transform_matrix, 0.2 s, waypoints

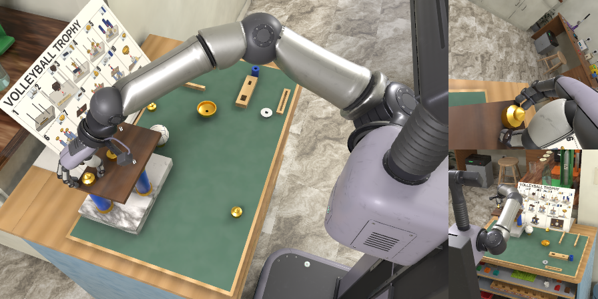R 618 93 176, 0 -1 -100, 77 64 0, 40, tips 13 13 104, 20 66 105, 5 65 105, -8 34 56. Base. Camera 207 372 866, 19 -53 -83, -94 -33 -1
matrix: -0.641 0.768 0.002 0.618 0.768 0.641 -0.007 0.093 -0.007 -0.003 -1.000 0.176; gripper: 0.040; thumb: 0.013 0.013 0.104; index: 0.020 0.066 0.105; middle: 0.005 0.065 0.105; ring: -0.008 0.034 0.056
base: 0.000 0.000 0.000

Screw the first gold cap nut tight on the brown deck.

matrix: -0.643 0.766 0.003 0.617 0.766 0.643 -0.007 0.093 -0.007 -0.003 -1.000 0.177; thumb: 0.013 0.013 0.105
